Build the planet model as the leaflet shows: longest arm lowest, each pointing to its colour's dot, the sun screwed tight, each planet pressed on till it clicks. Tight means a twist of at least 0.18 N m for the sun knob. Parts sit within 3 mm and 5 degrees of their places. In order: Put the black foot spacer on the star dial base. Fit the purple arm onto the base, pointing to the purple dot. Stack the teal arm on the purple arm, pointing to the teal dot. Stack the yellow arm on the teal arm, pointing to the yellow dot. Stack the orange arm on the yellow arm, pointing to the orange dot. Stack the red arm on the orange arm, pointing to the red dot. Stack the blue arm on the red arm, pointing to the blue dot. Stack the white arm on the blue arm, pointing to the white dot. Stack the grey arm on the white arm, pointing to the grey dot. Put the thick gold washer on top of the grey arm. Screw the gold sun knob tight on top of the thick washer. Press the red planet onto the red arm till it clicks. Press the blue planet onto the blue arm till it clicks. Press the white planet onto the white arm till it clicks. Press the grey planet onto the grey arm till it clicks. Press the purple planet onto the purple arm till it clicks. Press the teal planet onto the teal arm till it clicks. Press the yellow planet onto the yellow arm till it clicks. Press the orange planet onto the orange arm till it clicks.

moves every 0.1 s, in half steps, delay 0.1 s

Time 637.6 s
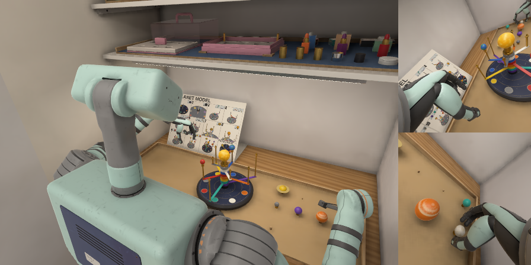C528 R615675397500600500570500572036t513515604i520563605m505563605e560659325 L479634486508599485411500454031t513491605i513431605m505464563e398627452

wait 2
R498496497t499502500i500498500m500498500
R500494496t499505500i500496500m500496500
hold
Ri500496500m500496500
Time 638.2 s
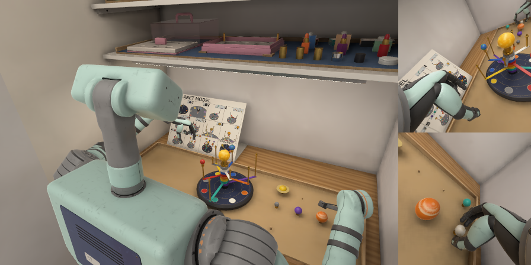C528 R615675397500600500570500572032t513516604i520562605m505562605e560659325 L479634486508599485411500454031t513491605i513431605m505464563e398627452

Rt500503500i500496500m500496500
Rt500503500m500496500
Ri500496500m500496500
Rt500503500i500496500m500496500
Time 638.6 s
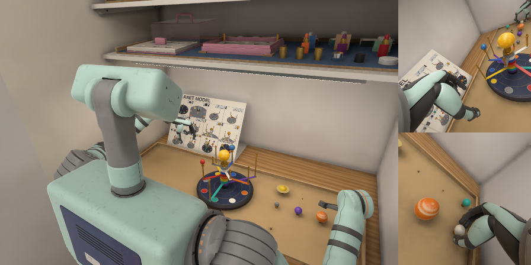C528 R615675397500600500570500572023t512521604i520557605m505557605e560659325 L479634486508599485411500454031t513491605i513431605m505464563e398627452

Rt500503500m500496500
Rt500503500i500496500m500496500
Rt500503500i500496500m500496500
Rt500502500i500499500m500499500
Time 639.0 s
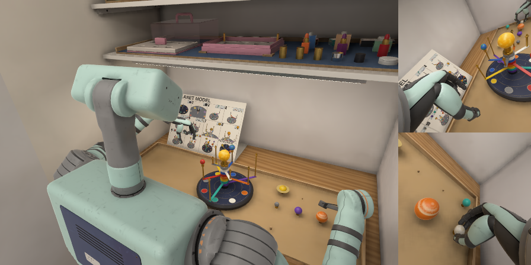C528 R615674397500600500570500572017t513523604i520553605m505553605e560659325 L479634486508599485411500454031t513491605i513431605m505464563e398627452

Rt501509498i499497499m500497498
Rt502516495i499494498m500494497
Rt502518494i499492497m500492496
Rt502518494i499491497m500491497
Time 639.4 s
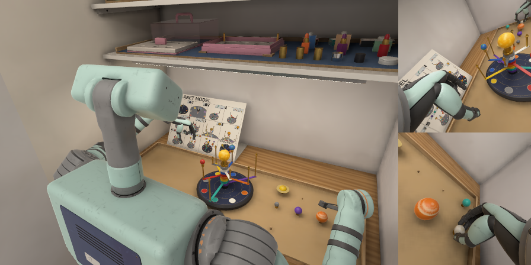C528 R615674397500600500570500572014t513525604i520552605m505552605e560659325 L479634486508599485411500454031t513491605i513431605m505464563e398627452

hold
Rt501516495i498491497
hold
hold
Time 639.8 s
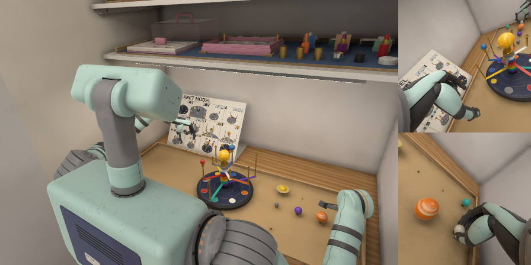C528 R615674397500600500570500572013t513526604i520552605m505551605e560659325 L479634486508599485411500454031t513491605i513431605m505464563e398627452

R499488498
R498472497
R491448500502496499500
R482430505500490500500
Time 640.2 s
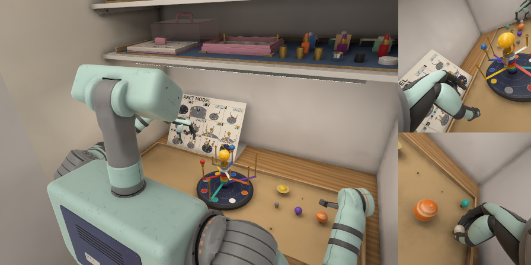C528 R615672397500600500570500572013t513526604i520552605m505551605e560658325 L479634486508599485411500454031t513491605i513431605m505464563e398627452

R467432511500480500500
R454444516500472500500
R448456518500468500500
R446464519500468500500
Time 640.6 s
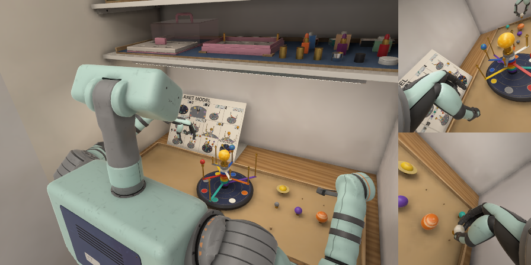C528 R609659400501600501559499581013t513526604i520552605m505551605e563655328 L479634486508599485411500454031t513491605i513431605m505464563e398627452

R447470520500468500500
R447474520498468501500e502494520
R446478519499466503500e502496520
R446478519501466502500e503494517
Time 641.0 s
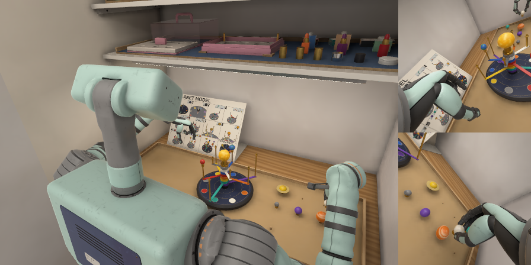C528 R597652404501600500538499593013t513526604i520552605m505551605e564654331 L479634486508599485411500454031t513491605i513431605m505464563e398627452

R446480519501468502500
R448480518500468500500
R448480518500468500500
R445482517501468502500
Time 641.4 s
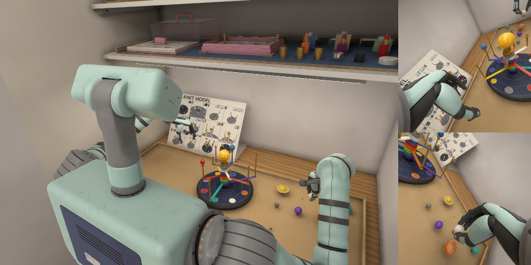C528 R585648409501600501513499599013t513526604i520552605m505551605e565652334 L479634486508599485411500454031t513491605i513431605m505464563e398627452

R446482519501468502500e501492522
R448482518501468502500e499492528
R446482519500468500500e501490527
R446482519500468500500e501486527
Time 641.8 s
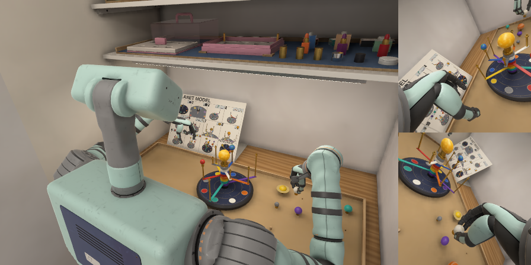C528 R574645413501600501489499599012t513526604i520552605m505551605e566650338 L479634486508599485411500454031t513491605i513431605m505464563e398627452

R446480519501468502500e500486530
R445480517499468503500e501486531
R447476516498468501500e502482533
R447472516500468500500
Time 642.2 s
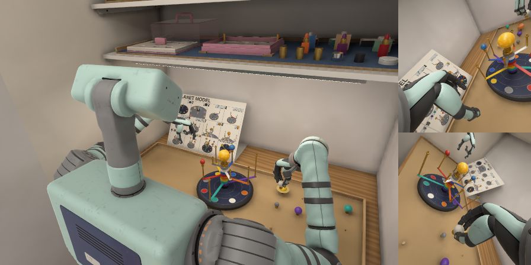C528 R561641418501600501465500594012t513526604i520552605m505551605e566647344 L479634486508599485411500454031t513491605i513431605m505464563e398627452

R444472515501468502500
R443472513501468502500
R443474513501468502500
R444476515501468502500e488482541
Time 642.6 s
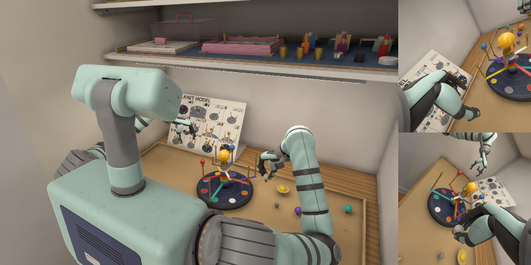C528 R549635422501600501443500582012t513526604i520552605m505551605e567642351 L479634486508599485411500454031t513491605i513431605m505464563e398627452

R445478517501468502500e481484545
R445484521500468500500e480484546
R449490524500468500500e475486546
R453494526501468502500
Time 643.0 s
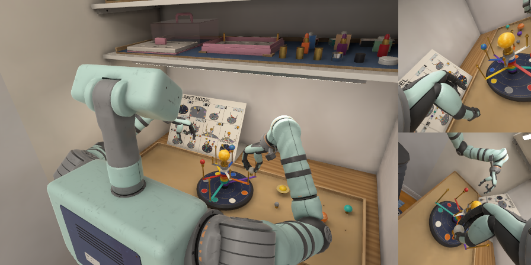C528 R537632426500600501424500565012t513526604i520552605m505551605e564638360 L479634486508599485411500454031t513491605i513431605m505464563e398627452

R458496528501470502500
R464498529502470499500
R463502532502476499500
R462504530501484502500e459496537
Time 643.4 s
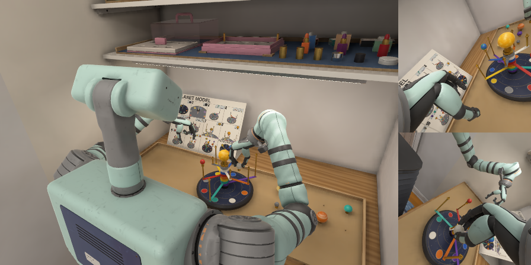C528 R527631433500600500411500545012t513526604i520552605m505551605e559634370 L479634486508599485411500454031t513491605i513431605m505464563e398627452

R471508521
R484510509502498499500
R494506501
R501500497
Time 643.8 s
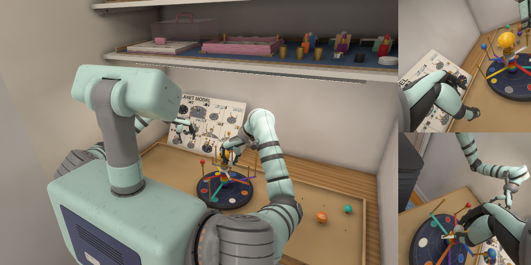C528 R521634438499600500407499538012t513526604i520552605m505551605e552634375 L479634486508599485411500454031t513491605i513431605m505464563e398627452

hold
hold
hold
hold
hold
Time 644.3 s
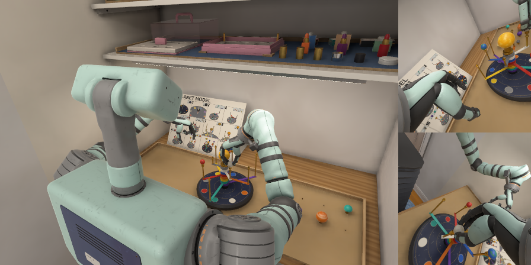C528 R521634439500600501407499538012t513526604i520552605m505551605e552634375 L479634486508599485411500454031t513491605i513431605m505464563e398627452

R503498496
hold
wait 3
R500496496502500499500
R498498497503500498500
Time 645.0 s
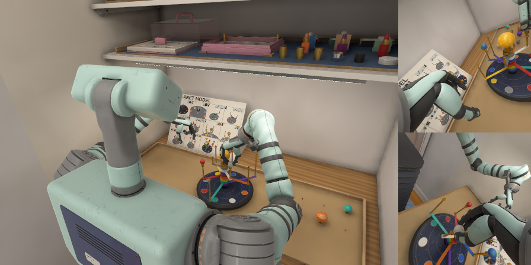C528 R521634439500600501407499538012t513526604i520552605m505551605e552635375 L479634486508599485411500454031t513491605i513431605m505464563e398627452

R498498497
R500496496
hold
R500498496
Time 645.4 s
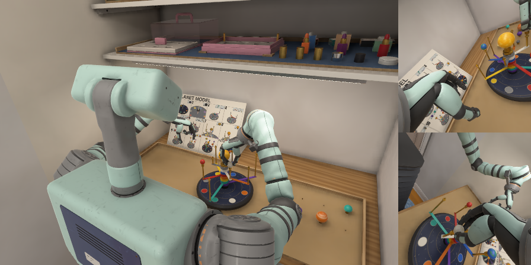C528 R521634438500600502407500538012t513526604i520552605m505551605e552635375 L479634486508599485411500454031t513491605i513431605m505464563e398627452

R500500496
R501500497
R501500497
R501500497
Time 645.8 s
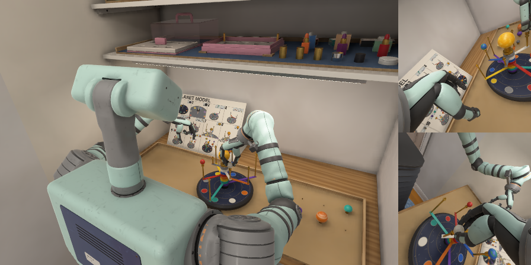C528 R521635438500600502407500538012t513526604i520552605m505551605e551635374 L479634486508599485411500454031t513491605i513431605m505464563e398627452

R501500497t500516495i499492498m499492496
R500500496e505498497
R500502496e510496494
Re507496496
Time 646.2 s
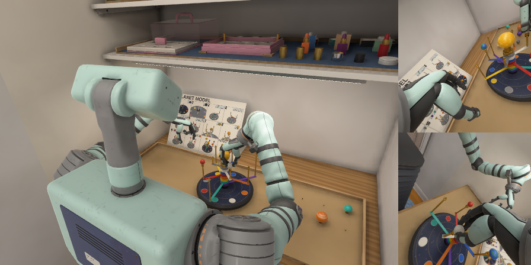C528 R521636438500600502407500538012t512526604i520551605m504551605e552636374 L479634486508599485411500454031t513491605i513431605m505464563e398627452

R501500497
R501500497
R501500497
hold
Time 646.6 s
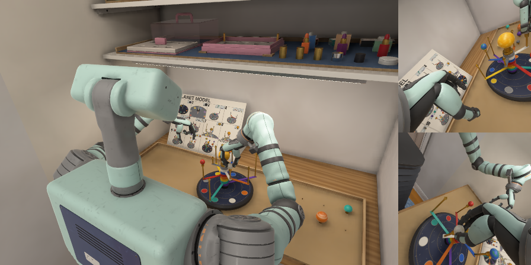C528 R521636438500600502407500538012t512526604i520551605m504550605e553635373 L479634486508599485411500454031t513491605i513431605m505464563e398627452

hold
hold
R501496497
hold
hold
R501496497
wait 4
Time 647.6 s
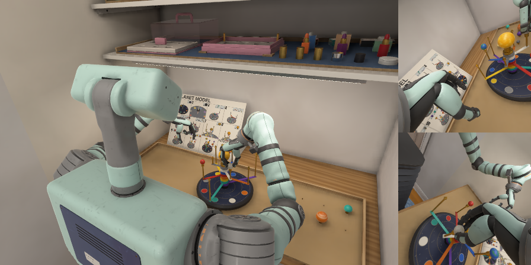C528 R521636438500600502407500538012t512526604i520551605m504550605e553635373 L479634486508599485411500454031t513491605i513431605m505464563e398627452

R498494497
hold
hold
R500494496
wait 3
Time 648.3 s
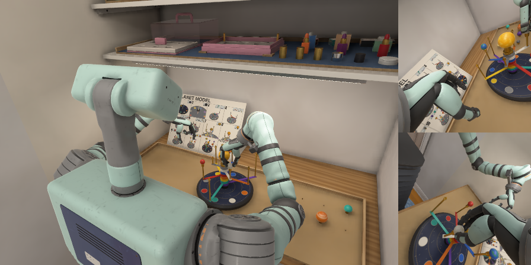C528 R521636438500600502407500538012t512526604i520551605m504551605e553635373 L479634486508599485411500454031t513491605i513431605m505464563e398627452

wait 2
Rt501508497i499496498m500496498
Rt500499500i500499500m500499500
Ri500501500m500501500
Rt500499500i500502500m500502500
Rt500499500i500503500m500503500
Rt500497500i500503500m500503500
Rt500492500i500509500m500509500
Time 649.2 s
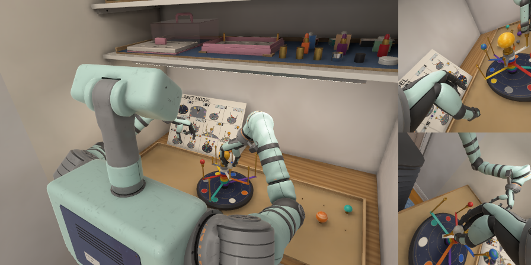C528 R521635438500600502407499538016t512524604i520553605m504553605e553635373 L479634486508599485411500454031t513491605i513431605m505464563e398627452

Rt501492500i500509500m501510500
Ri500508500
hold
hold
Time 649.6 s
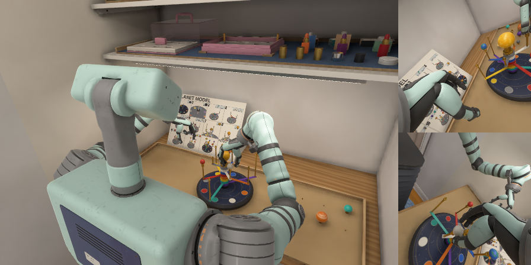C528 R521635438500600502407500538032t512517604i520562605m505562605e553635373 L479634486508599485411500454031t513491605i513431605m505464563e398627452

Rt500499500
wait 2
R501490497
R501478497
R507470492500506500500
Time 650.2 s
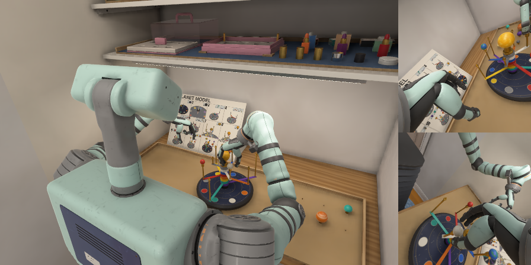C528 R521635438500600502407499538035t513515604i520564605m505564605e553634374 L479634486508599485411500454031t513491605i513431605m505464563e398627452

R515468482500514500500
R524474473501520502500
R534486467501526502500
R538496465498530501500e528516464
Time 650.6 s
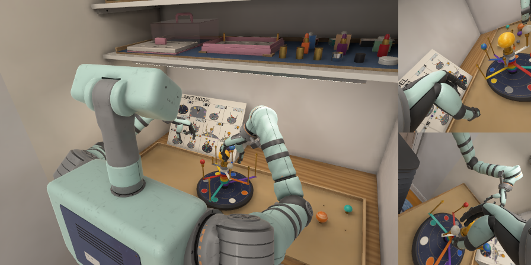C528 R524629435500600503412499547035t513515604i520564605m505564605e558632371 L479634486508599485411500454031t513491605i513431605m505464563e398627452

R537500463498532501500e525516463
R537500468498532501500e524514461
R537500472498530501500
R540504478500530500500
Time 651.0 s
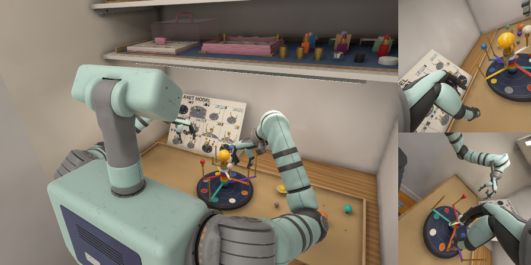C528 R532629428500600502425499566035t513515604i520564605m505564605e565635363 L479634486508599485411500454031t513491605i513431605m505464563e398627452

R544510485500530500500
R547514490498532501500
R550518495498532501500e502518478
R547520499500530500500e495522482
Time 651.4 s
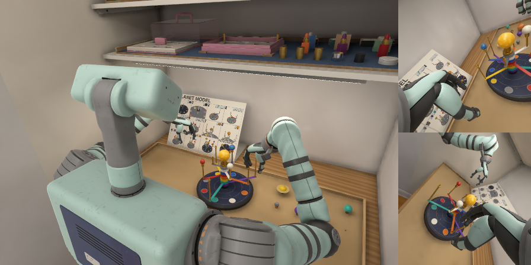C528 R542632425500600501444499583035t513515604i520564605m505564605e569637355 L479634486508599485411500454031t513491605i513431605m505464563e398627452

R541522500499530498500e493520483
R537522500499532498500
R530522500500532500500
R525522500502530499500
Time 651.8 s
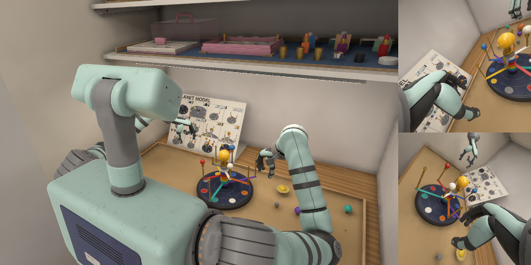C528 R552637426500600501465499594035t513515604i520564605m505564605e568642350 L479634486508599485411500454031t513491605i513431605m505464563e398627452

R521522500502530499500
R517526502500532500500e484522493
R515528503500532500500e482524496
R515530503500532500500e481524495
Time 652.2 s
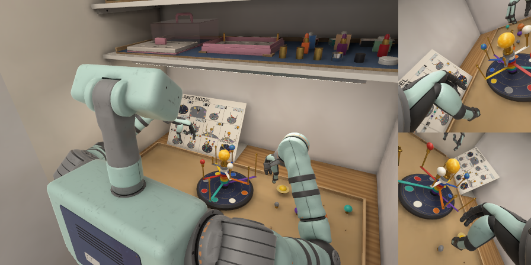C528 R557643426500600501488499599035t513515604i520564605m505564605e565646347 L479634486508599485411500454031t513491605i513431605m505464563e398627452

R515532503500532500500
R516542500500530500500
R517558497500526500500
R517564493500520500500
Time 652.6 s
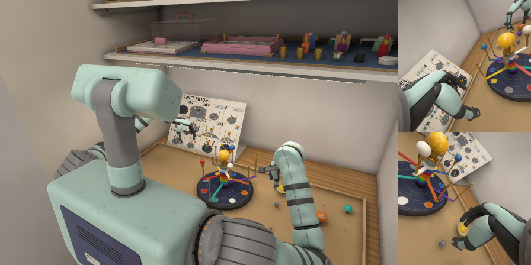C528 R561651427499600501513500599035t513515604i520564605m505564605e561652345 L479634486508599485411500454031t513491605i513431605m505464563e398627452

R514560492
R509548492
R505532493
R502514495
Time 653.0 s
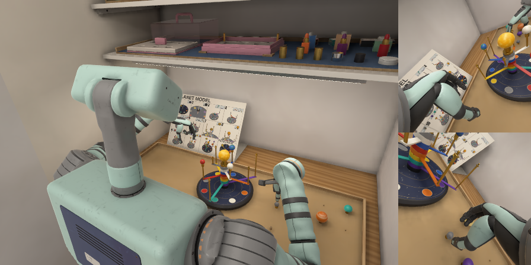C528 R564665426499600500521500598035t513515604i520564605m505564605e558657339 L479634486508599485411500454031t513491605i513431605m505464563e398627452

hold
R499498498
hold
hold
R502502499t500501500i500499500m500499500
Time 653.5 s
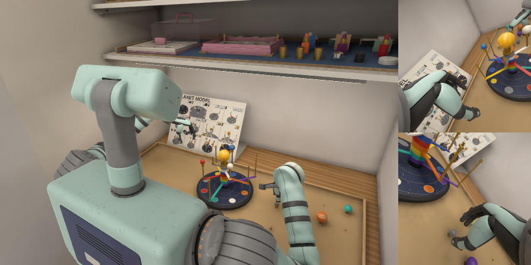C528 R564667426499600500521500598035t513515604i520564605m505564605e557658338 L479634486508599485411500454031t513491605i513431605m505464563e398627452

R502506499t501508499i499496499m500497499
R500516500t500502500i500499500m500499500
R501524502t501508499i499496499m500496499
R500524500t500498501i500500501m500499501
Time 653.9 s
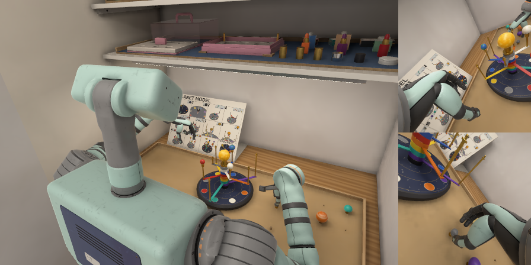C528 R564671426499600500521500598029t513519604i520562605m505562605e557658337 L479634486508599485411500454031t513491605i513431605m505464563e398627452

R499520498t500503500i500498500m500499500
R501512497t499496501i500501501
R501506497
Ri500501500m500501500
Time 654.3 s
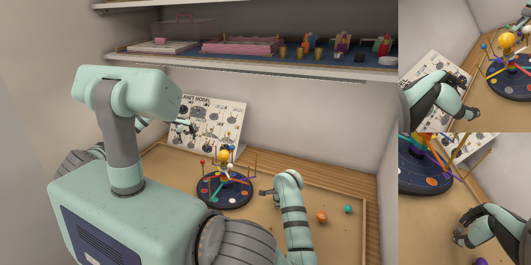C528 R564675427499600500521500598028t513520604i520561606m505560605e555660336 L479634486508599485411500454031t513491605i513431605m505464563e398627452

R499498498
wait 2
Rt500504500i500497500m500498501
Rt500506500i500495500m500496501
Rt500506500i500495500m500495500
Rt500506500i500495500m500494500
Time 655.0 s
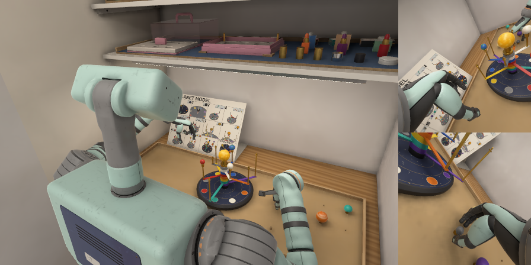C528 R564675427499600500521500598026t513520605i520559605m505560606e555660336 L479634486508599485411500454031t513491605i513431605m505464563e398627452

Rt500505500i500495500m500494500
Rt500505500i500495500m500495500
Rt500505500i500495500m500494500
Rt500500499i500495500m500494500
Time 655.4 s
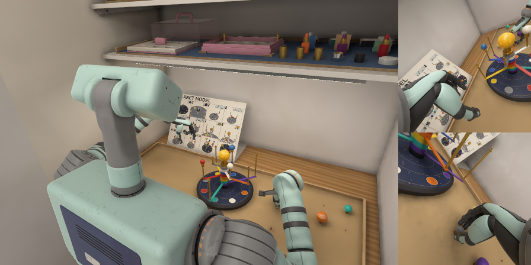C528 R564675427499600500521500598014t513526605i520553605m505553606e555660336 L479634486508599485411500454031t513491605i513431605m505464563e398627452

Ri500494500m500499500
Rt500507498i500498499m500498498
Rt501516496i499496498m500496497
R500496496t502521494i499494497m500493496
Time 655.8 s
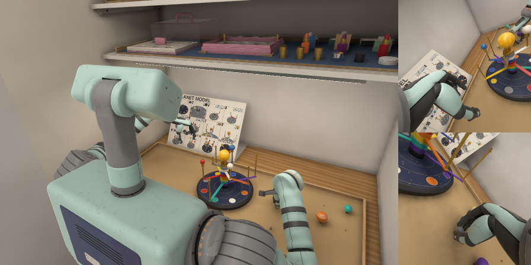C528 R564675427499600501521500598012t513525604i520549606m505550606e555660336 L479634486508599485411500454031t513491605i513431605m505464563e398627452

Rt502516496i499494498m500494498
Rt502514495m500493497
Ri498493497
hold
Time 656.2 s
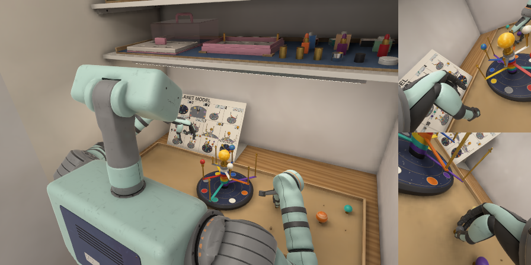C528 R564675426499600501521500598009t513529605i521550606m505551605e555660336 L479634486508599485411500454031t513491605i513431605m505464563e398627452

hold
hold
R499484498
R498468497e500496512
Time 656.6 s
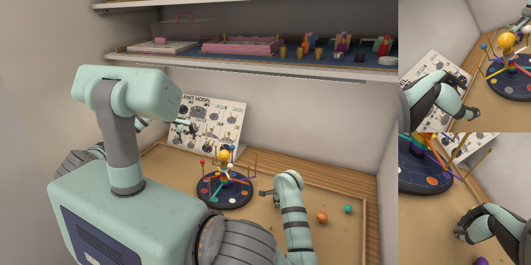C528 R564675426499600500521500598009t513529604i520550605m506551605e555660336 L479634486508599485411500454031t513491605i513431605m505464563e398627452

R496444497
R490424499
R483416494
R475416491t501516494i499492497m499492496
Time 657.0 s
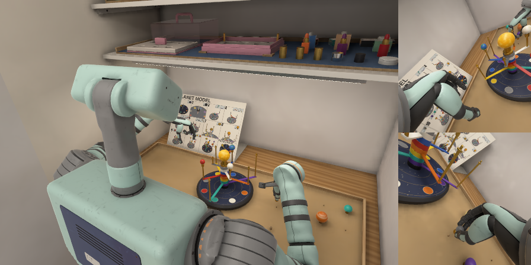C528 R563664426499600501521499598008t513529604i520550605m506551605e557657340 L479634486508599485411500454031t513491605i513431605m505464563e398627452

R467418493502500499500t502517494i498491497m499491496
R460420495t502518493
R451424495e512466546
R447428495e512460546
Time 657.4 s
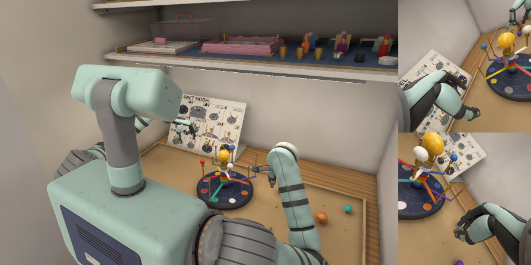C528 R557646425500600502521498598008t513529604i520550605m505550605e561651347 L479634486508599485411500454031t513491605i513431605m505464563e398627452

R441434496500500500500e522450543
R433442499e538432536
R428452502e537424537
R423460506500500500500e527418540
